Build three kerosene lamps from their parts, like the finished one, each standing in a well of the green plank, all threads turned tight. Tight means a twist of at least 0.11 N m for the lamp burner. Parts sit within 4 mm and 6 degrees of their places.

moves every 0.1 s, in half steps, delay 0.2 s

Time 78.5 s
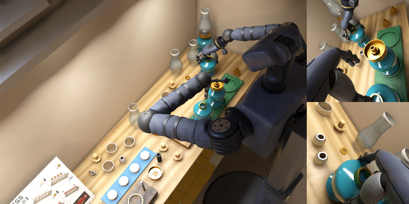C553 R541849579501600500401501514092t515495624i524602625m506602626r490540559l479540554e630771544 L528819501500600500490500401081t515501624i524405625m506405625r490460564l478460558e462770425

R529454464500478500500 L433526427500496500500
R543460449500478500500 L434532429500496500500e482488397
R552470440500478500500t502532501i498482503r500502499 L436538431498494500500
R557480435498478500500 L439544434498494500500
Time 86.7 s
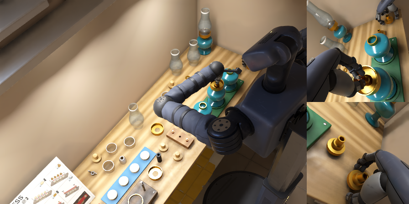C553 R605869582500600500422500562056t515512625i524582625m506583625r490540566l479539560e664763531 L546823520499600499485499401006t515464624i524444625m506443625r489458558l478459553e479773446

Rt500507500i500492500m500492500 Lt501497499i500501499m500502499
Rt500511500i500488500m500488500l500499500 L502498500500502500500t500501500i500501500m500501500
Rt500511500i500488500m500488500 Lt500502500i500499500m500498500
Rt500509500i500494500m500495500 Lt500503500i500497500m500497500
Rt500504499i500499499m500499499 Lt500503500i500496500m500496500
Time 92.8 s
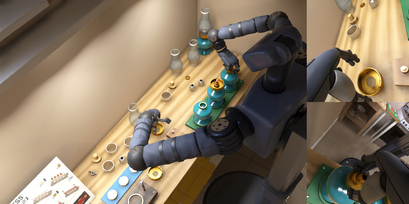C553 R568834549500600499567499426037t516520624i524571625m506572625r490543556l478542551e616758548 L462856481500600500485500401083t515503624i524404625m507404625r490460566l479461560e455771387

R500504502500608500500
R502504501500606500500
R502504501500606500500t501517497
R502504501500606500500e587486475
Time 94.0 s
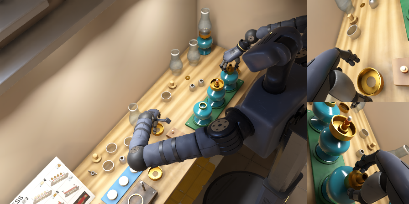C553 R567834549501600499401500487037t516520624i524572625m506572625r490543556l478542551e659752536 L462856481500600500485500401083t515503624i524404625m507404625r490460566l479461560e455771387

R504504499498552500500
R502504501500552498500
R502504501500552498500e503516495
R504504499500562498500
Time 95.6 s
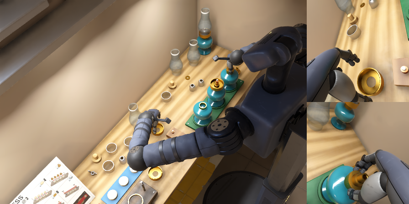C553 R568834549500600499512501599037t516520624i524571625m506572625r490543556l478542551e643771540 L462856481500600500485500401083t515503624i524404625m507404625r490460566l479461560e455771387

Rt500504500i500498500m500498500
R502498500t500499500i500501500m500501500
R502496500502494501500t500498500i500502500m500502500
R502498500502456501500t500497500i500503500m500503500
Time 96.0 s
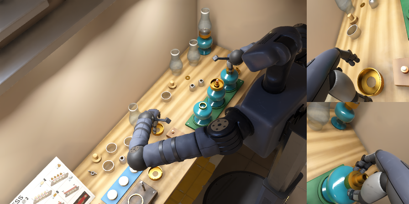C553 R567834549500600499512501599038t516519625i524572625m507572625r490543556l478542551e643772540 L462857481500600500485500401083t515503624i524404625m507404625r490460566l479461560e455771387

R500498500500416500500t500496500i500505500m500505500
R502498500500398500500t500496500i500506500m500505500r500498503l500499501
R502498500500396502500m500504500r500498506l501498505
R502498500500404502500t499499500r500499504l500498504
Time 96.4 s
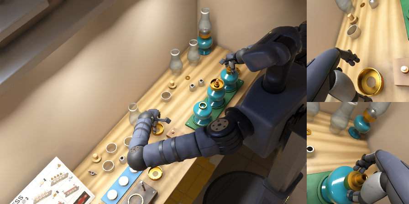C553 R567834549501600500470501595047t516515625i524576625m507577625r490543556l478542551e650767538 L462857481500600500485500401083t515503624i524404625m507404625r490460566l479461560e455771387

R500500500498414500500r500500503l501499506e532452488
R498500500498424500500r500500502
R499498502500436502500l501500504e504472501
R500498500500446502500r500500502l500500502
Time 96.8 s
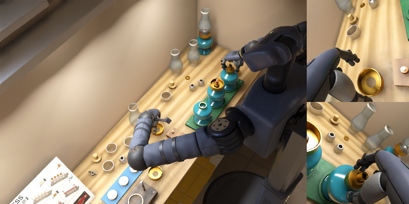C553 R568834549501600499415501553051t515513625i524580625m507580625r490541561l479539556e662755534 L462856481500600500485500401083t515503624i524404625m507404625r490460566l479461560e455771387

R500496502500450502500r500500502
R502500501500448502500r500500502
R500500502500446500500r500500502
R498500500500446500500e482500512
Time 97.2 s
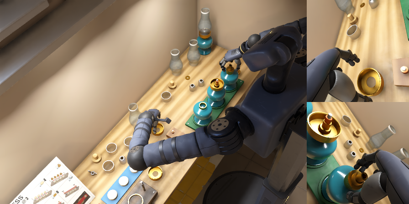C553 R568834549500600500401500514051t515513625i524580625m507580625r490541564l478539559e662751534 L462856481500600500485500401083t515503624i524404625m507404625r490460566l479461560e455771387

R498498499500446500500r500499501
R500500498500438500500
R500500498498420500500
R500500498498408500500e438512531
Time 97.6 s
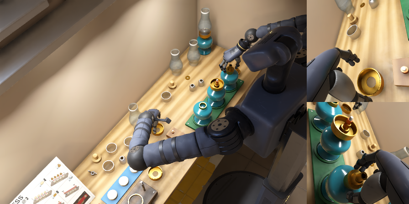C553 R568834549501600501404501472051t515513625i524580625m507580625r490540566l479539559e659752537 L462857481500600500485500401083t515503624i524404625m507404625r490460566l479461560e455771387

R498500499500400500500
R498498500500396500500
R500500500500394500500
R500500500502394500500
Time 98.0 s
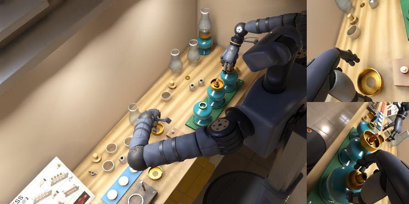C553 R568834549500600500446500416051t515513625i524580625m507580625r490540566l479539559e646755543 L462856481500600500485500401083t515503624i524404625m507404625r490460566l479461560e455771387

R500500500502396500500e416500518
R500500500502396500500
R500500500501394498500
R500502500501394498500e439494504
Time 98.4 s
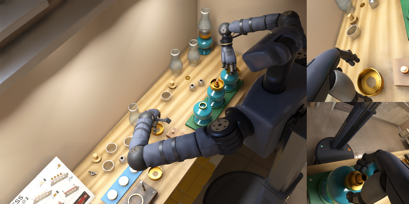C553 R568834549499600500522500403051t515513625i524580625m507580625r490540566l479539559e628757547 L462857481500600500485500401083t515503624i524404625m507404625r490460566l479461560e455771387

R500502502502396500500
R500500502502408500500
R502500500502448500500
hold
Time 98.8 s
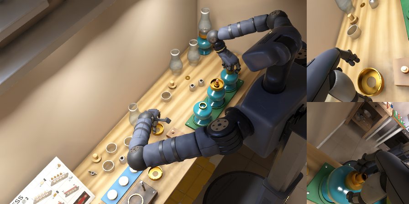C553 R567834549500600499585500448051t515513625i524580625m507580625r490540566l479539559e616756549 L462857481500600500485500401083t515503624i524404625m507404625r490460566l479461560e455771387

hold
hold
Rt500506500i500494500m500494500
R498500500t500512500i500488500m500488500
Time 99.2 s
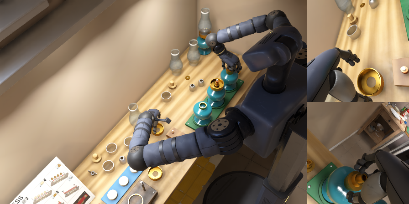C553 R568834549500600500592500460051t515513625i524580625m507580625r490540566l479539559e614756549 L462856481500600500485500401083t515503624i524404625m507404625r490460566l479461560e455771387

Rt500512500i500488500m500488500
Rt500502500i499500500m500500499
Rt501507498i499499499m499498498r500501498l500500499
Rt501515496i499496498m499495497r500500497l500500497
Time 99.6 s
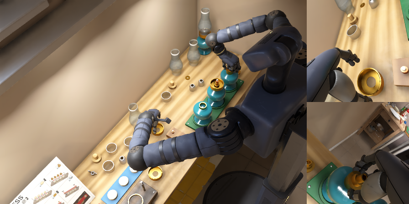C553 R568834549500600500592500460038t515519625i525572626m507573626r490540566l479539559e614756549 L462856481500600500485500401083t515503624i524404625m507404625r490460566l479461560e455771387

R500504500t501516496i499493498m500492498r500500497l501500497
R502506500500506500500t501517497i499491499m500490498r500500497
R502506500500544500500i499491499r500500497l501501498e510502500
R502506500500584500500r500500497l500501498
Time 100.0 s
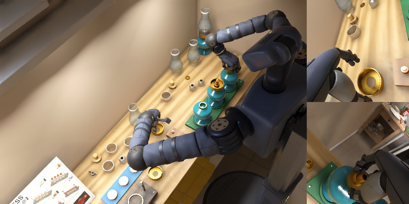C553 R567834549500600500591500459037t515521624i524573625m506574625r490540563l479539557e614756549 L462857481500600500485500401083t515503624i524404625m507404625r490460566l479461560e455771387

R500506500498602500500r500500497l500500498
R500506500498606500500r500501497l500500498e554508495
R500506500500606500500
R500506500500606500500r500501498l500501498
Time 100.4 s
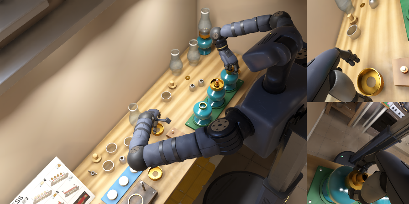C553 R568834549500600500551500414037t515521624i524572625m506573625r490540559l479540554e619758548 L462856481500600500485500401083t515503624i524404625m507404625r490460566l479461560e455771387

R500506500500608502500e585498484
R500506502500608502500
R500506502498606500500t501517496r499501499l500501499
R499506502498604500500e580480473
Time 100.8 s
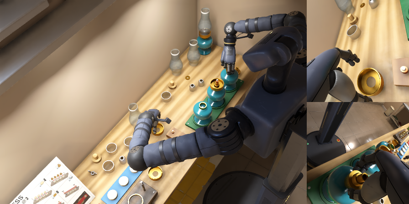C553 R568834549500600501473501404037t515521624i524572625m506573625r490541557l478541552e635757546 L462856481500600500485500401083t515503624i524404625m507404625r490460566l479461560e455771387

R499506502500600502500
R501506504502596501500r500502499
R501506504500582500500
R501506504500566500500
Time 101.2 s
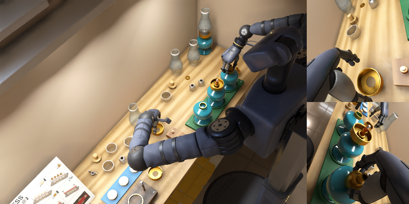C553 R568834549500600500414500450037t515521624i524572625m506573625r490542556l478542551e652754540 L462856481500600500485500401083t515503624i524404625m507404625r490460566l479461560e455771387

R501504504500556500500
R501506504500554500500
R500506502500552500500
R502504501500552500500
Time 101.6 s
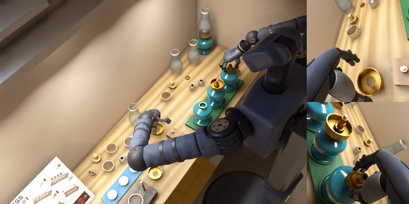C553 R567834549501600500400501496037t515521624i524572625m506573625r490543556l478542551e660751536 L462856481500600500485500401083t515503624i524404625m507404625r490460566l479461560e455771387

R502504501500552500500e510516489
R501506504500552500500
R503506503500560500500e501524496
R503504503500572500500t499517496m500492498
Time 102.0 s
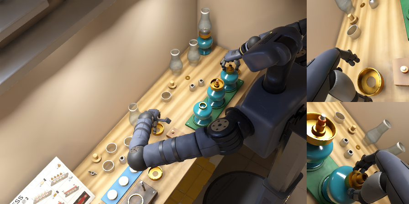C553 R567835548500600500406500535037t515521624i524572625m506573625r490543556l478542551e663752534 L462856481500600500485500401083t515503624i524404625m507404625r490460566l479461560e455771387

R501504504500582500500
R501504504502594500500
R503504503501602498500
R503504503500606498500
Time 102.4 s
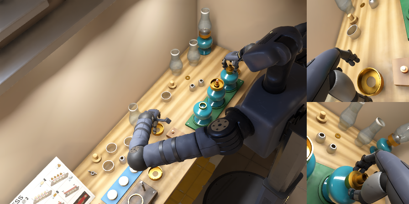C553 R567835549500600499439500579037t514520624i524572625m506573625r490543556l478542551e660758534 L462856481500600500485500401083t515503624i524404625m507404625r490460566l479461560e455771387

R502504501500600500500
R502504500501562498500
R504504501501522498500
Rt502517497
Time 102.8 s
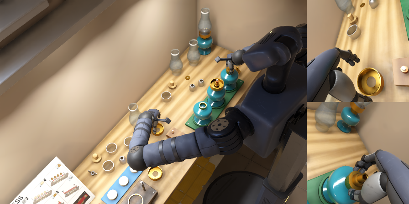C553 R567835549499600500507500600037t513520624i524572625m506573625r490543556l478542551e646771539 L462857481500600500485500401083t515503624i524404625m507404625r490460566l479461560e455771387

hold
hold
R502502501t501513498i499494499m500494499
R502500501t500505500i500498500m500498500
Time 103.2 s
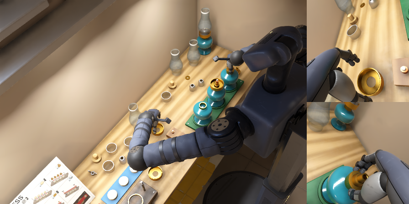C553 R567835549499600501511500599037t514520624i524571625m506573625r490543556l478542551e643773539 L462856481500600500485500401083t515503624i524404625m507404625r490460566l479461560e455771387

R502498501t500499500i500501500m500501500
R502498501500494500500t500498500i500502500m500502500
R502498501500456500500t500497500i500504500m500504500
R502500500500416500500t499497500i500505500m500505500
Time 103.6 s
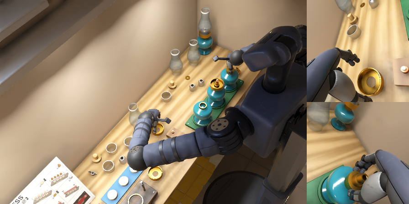C553 R567834549500600500511500599040t514518625i524572626m506574626r490543556l478542551e643773539 L462857481500600500485500401083t515503624i524404625m507404625r490460566l479461560e455771387

R504500499500398500500t500496500i500506500m500505500r500498504l501498502
R501498498498396500500r500499503l500499503
R501498498498404500500t501499500r500498507l501498505
R498498500500414502500r500499504e532454488
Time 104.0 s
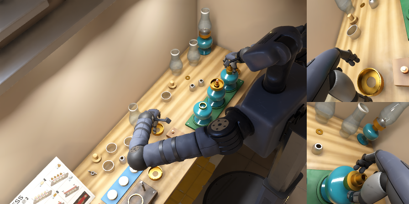C553 R568834549501600500451500587050t514514625i524578626m506579626r490542558l478541552e655764536 L462856481500600500485500401083t515503624i524404625m507404625r490460566l479461560e455771387

R498500500500424502500r500500504l500500502
R498498500499436502500r500500502l500500502e506472501
R500498500499444502500r500500502
R501498504500448502500r500500502l500500502
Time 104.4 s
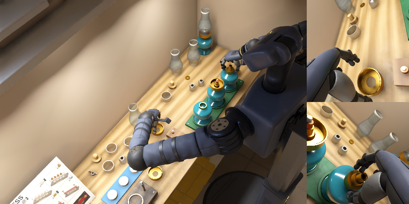C553 R568835549501600500409501542051t515513625i524580626m506580626r490541563l478540556e663755533 L462857481500600500485500401083t515503624i524404625m507404625r490460566l479461560e455771387

R502500501500448500500r500500502
R500500500500446500500r500499501
R498500499500444500500r500499501l501500501
R498500499500444500500
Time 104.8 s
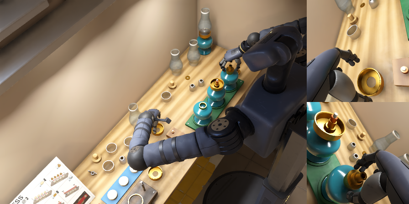C553 R568834549501600500400501503051t515513625i524580626m506580626r490541565l478540558e662752534 L462856481500600500485500401083t515503624i524404625m507404625r490460566l479461560e455771387

R500500498500434500500l501499501e466506520
R500500498500420500500
R498498500500408502500
R500500500498400500500
